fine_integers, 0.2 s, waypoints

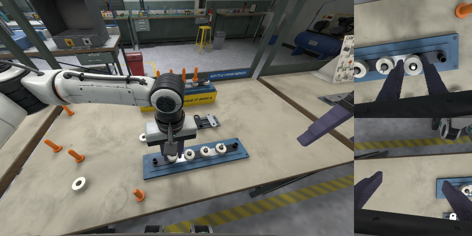R 315 -389 198, 0 0 -100, 0 100 0, 128. L 342 16 59, 0 0 -100, -20 98 0, 38. Base. Camera 150 0 450, 69 0 -72, 0 -100 0
31506,-38939,19831,-3,31415,10,12800,34242,1629,5882,3205,-31245,24,3789,0,0,0

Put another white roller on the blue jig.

31508,-38941,19829,-3,31416,11,12800,34197,1754,5414,3202,-31251,25,2790,0,5,2
